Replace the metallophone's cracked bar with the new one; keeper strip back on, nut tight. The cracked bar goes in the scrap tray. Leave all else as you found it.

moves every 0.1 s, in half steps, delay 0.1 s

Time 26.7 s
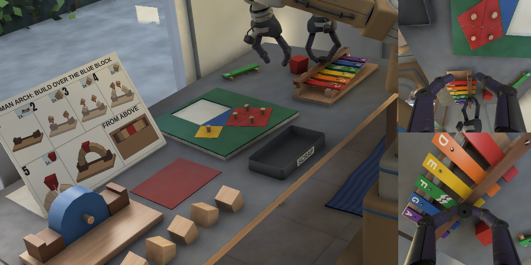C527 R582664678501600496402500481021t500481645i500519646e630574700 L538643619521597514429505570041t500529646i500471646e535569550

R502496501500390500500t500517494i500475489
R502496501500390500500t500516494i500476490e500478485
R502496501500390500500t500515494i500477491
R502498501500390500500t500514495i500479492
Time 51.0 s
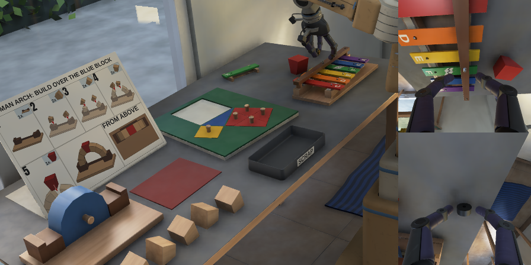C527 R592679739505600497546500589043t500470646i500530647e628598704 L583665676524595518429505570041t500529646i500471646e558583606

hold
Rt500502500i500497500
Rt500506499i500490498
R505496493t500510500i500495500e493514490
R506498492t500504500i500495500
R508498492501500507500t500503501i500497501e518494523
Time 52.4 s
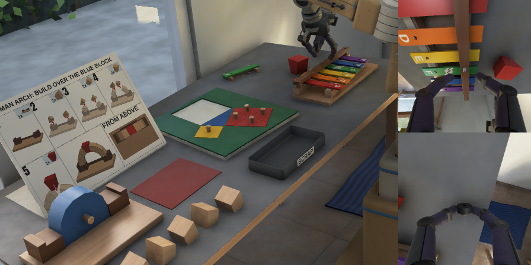C527 R594677739469593517545499589022t500480646i500519646e663595730 L583665676524595518429505570041t500529646i500471646e557583606

R508502492523500543500t500513495i500482493
R506504492523498543500t500512496i500483494
R503506493524498544500i500484494
R504506495522498540500t500511496e565550496
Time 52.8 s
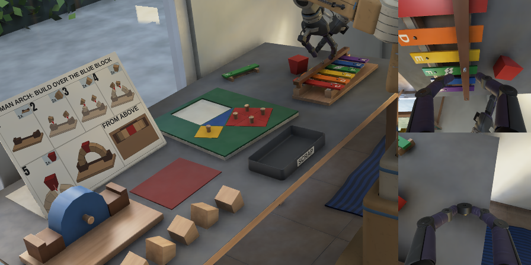C527 R595678738441575532545498589022t500480646i500519646e681603734 L583665676524595518429505570041t500529646i500471646e557583606

R506504496516500529500i500485494e537528496
R503504493511500520500i500485495e494502499
R497508488508498517500t500511497e453472503
R501502498509498515500e436458502
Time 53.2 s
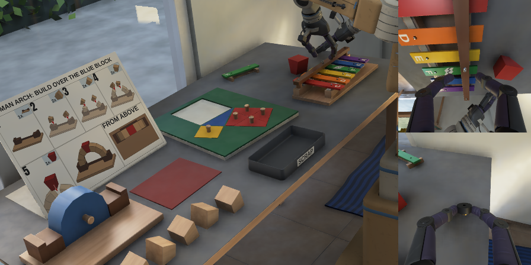C527 R596680737427556540546498589022t500480646i500519646e688608733 L583665676524595518429505570041t500529646i500471646e557583606

R505502509508500508500e452474499
R505508504t500509497i500487496e475498498
R503506499501500503500t500507498i500490497
Rt500505499i500493498
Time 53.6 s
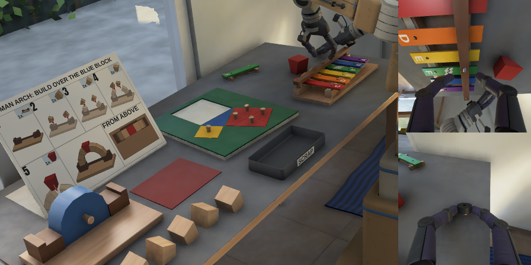C527 R596681738424549541546497589023t500480646i500519646e678603733 L583665676524595518429505570041t500529646i500471646e557583606

Rt500503499i500495498
Rt500503499i500496499
Rt500502499i500497499
Rt500503499
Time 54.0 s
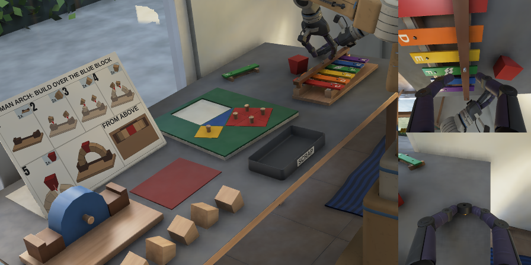C527 R596682738423549541546498589024t500479646i500520646e678604733 L583665676524595518429505570041t500529646i500471646e557583606

R498496499i500495499
R496496498t500505498i500493498
Rt500506498i500491497
R501498498i500492497
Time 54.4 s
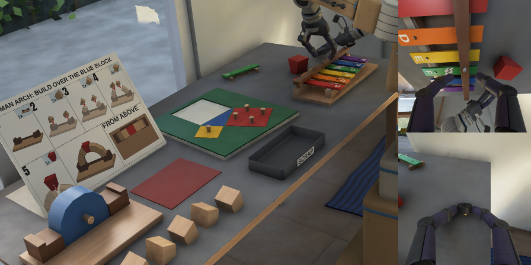C527 R595682738423549541546498589024t500479646i500520647e678603733 L583665676524595518429505570041t500529646i500471646e557583606

Rt500507498i500490497
Rt500508497i500489496
R503498497501500498500t500509497i500488496
R506500496
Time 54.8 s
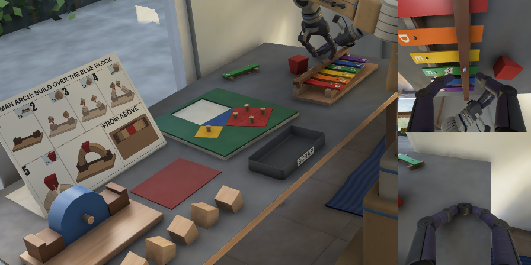C527 R595682738423549541546497589023t500480646i500519646e678604733 L583665676524595518429505570041t500529646i500471646e557583606

R507500494499500497500i500487495e506506501
R507500494e513506501
R507500494
Rt500510497i500486495
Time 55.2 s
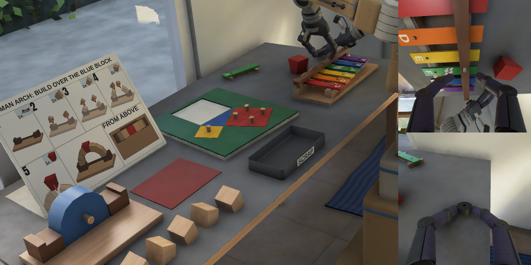C527 R597682738424550541546497589023t500480646i500519646e680604734 L583665676524595518429505570041t500529646i500471646e557583606

Ri500485495
Rt500511497
Rt500509497i500486495
Rt500504498i500494498
Rt500499500i500501500
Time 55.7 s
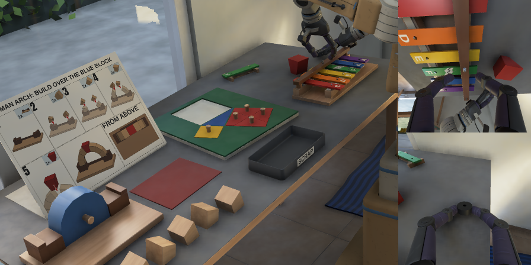C527 R597682738424550541546497589023t500480646i500519646e680604734 L583665676524595518429505570041t500529646i500471646e557583606

Rt500497500i500503500
Rt500495500i500504500
R501498498t500490500i500509500
Rt500489500
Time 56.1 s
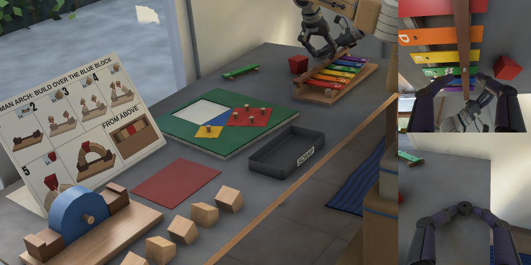C527 R597683738424550541546497589027t500478646i500522646e680604734 L583665676524595518429505570041t500529646i500471646e557583606

Rt500490500
Rt500493500
Rt500495500
Rt500501500i500496499
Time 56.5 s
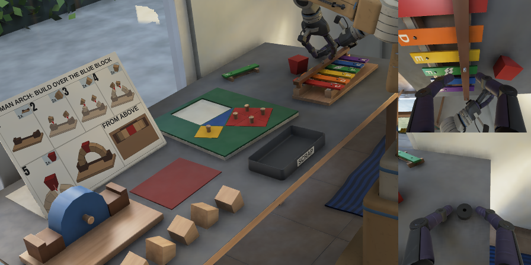C527 R597683738424550541546497589046t500467645i500530646e680604734 L583665676524595518429505570041t500529646i500471646e557583606

Rt500510499i500487497
Rt500517497i500478494
Rt500501501i500504501
hold
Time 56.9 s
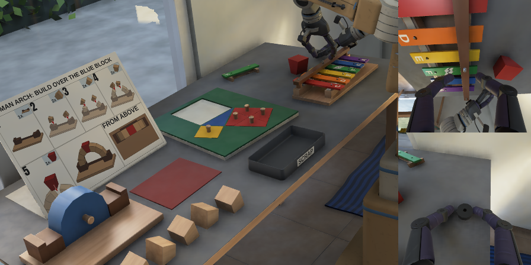C527 R597683738424550541546497589024t500476644i500517643e680604734 L583665676524595518429505570041t500529646i500471646e557583606

Rt500492502i500515503
Rt500494501i500507501
Rt500495501i500502501
hold
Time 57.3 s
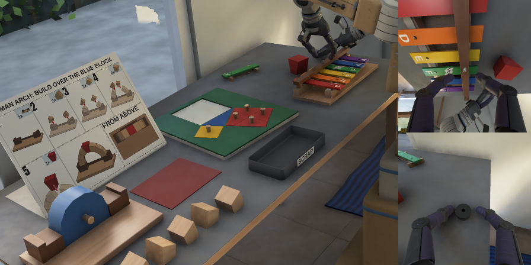C527 R597683738424550541546497589044t500470646i500531647e680604734 L583665676524595518429505570041t500529646i500471646e557583606

Ri500499500
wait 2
R498484495495504491500t500499500e504480502
R495468491489508484500e505464502
R496456489482514481500t500501499
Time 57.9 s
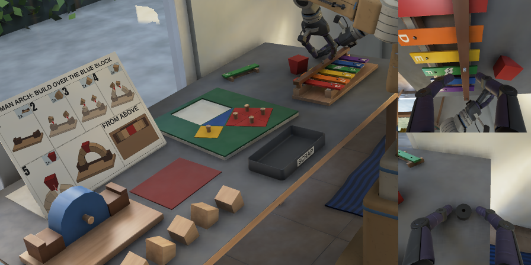C527 R597682737426553541547498588046t500467647i500530647e681603734 L583665676524595518429505570041t500529646i500471646e557583606

R498454490477520479500t500502499
R500452489473528477500
R504450482466540474500
R507450475460552471500t500501500
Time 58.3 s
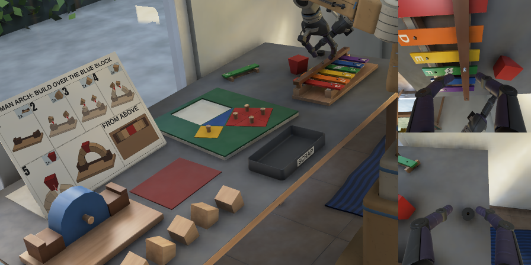C527 R597672734442571539561506579045t500469646i500530647e671587732 L583665676524595518429505570041t500529646i500471646e557583606

R511448470461562470500
R512452464462570472500e415436449
R512458453460578476500e426448450
R514468443460584482500e445460456
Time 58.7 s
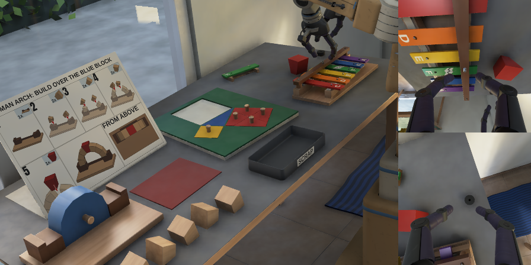C527 R599664728471589535588510547044t500469646i500530647e659577725 L583665676524595518429505570041t500529646i500471646e558583606

R518484434459588493500e472476474
R521494428460590502500
R523502427459588504500
R524506432462582503500
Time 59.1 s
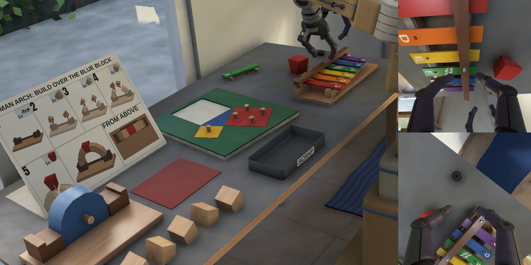C527 R603660713493598517598510482044t500469646i500530647e653572720 L583665676524595518429505570041t500529646i500471646e558583607

R516506448471562500500
R512504464481540498500
R506500481490520498500
hold
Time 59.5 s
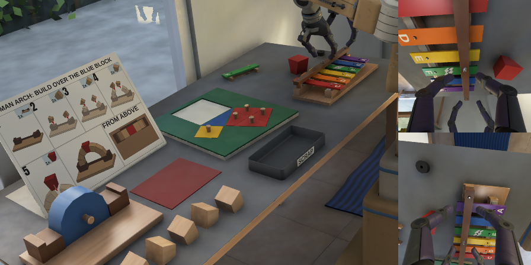C527 R607661702496600498579502438044t500469646i500530647e657577724 L583665676524595518429505570041t500529646i500471646e558583606

hold
R500500496t500501500i500499500 L501500498t500499500i500501500
R502510495t500503500i500494499 L500510500
R505522493500498500500t500512497i500482495 L500522500502498501500i500500501
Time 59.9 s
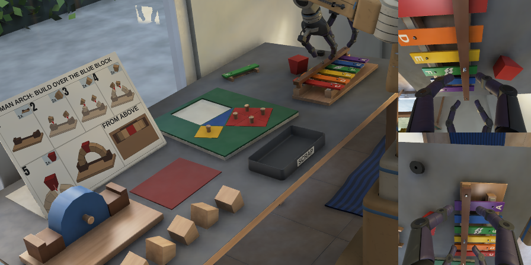C527 R607662701497600497577500436043t500470646i500529647e657578724 L583666677524595518429505570041t500529646i500472646e558584607

R505528493t500506499i500491498 L500528500t500491498i500513497
R501524494t500517495i500477492 L501526498t500495500i500504500
R501518494t500501501i500499501 L502518496t500495499i500507498
R502510496t500511497i500484495 L500510496t500483494i500523491
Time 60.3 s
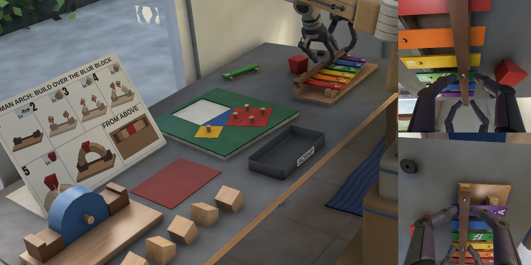C527 R607668700497600497577500437020t500479644i500516643e656581725 L583671677524595519428504570028t500523645i500479645e558587607

Rt500494503i500511504 L499504497t500501501i500499501
R501500498t500494503i500512504
Rt500493503i500515505 Lt500508503i500491503
Rt500503501i500500502 Lt500497501i500496502
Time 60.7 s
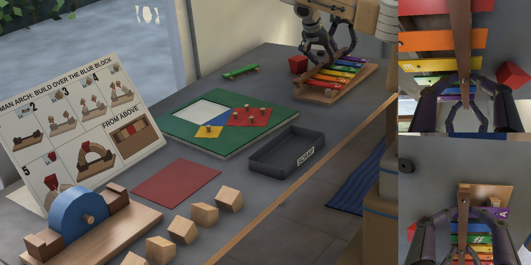C527 R607669700497600497577500437024t500478646i500519646e656582725 L583673677524595519428504569023t500520645i500481645e558588608

Rt500505500i500496500 Lt500494500i500499501
Rt500506500i500494500 Lt500496498i500506498
Rt500506499i500493499 Lt500484493i500527489
Ri500494500 Lt500495500i500506500
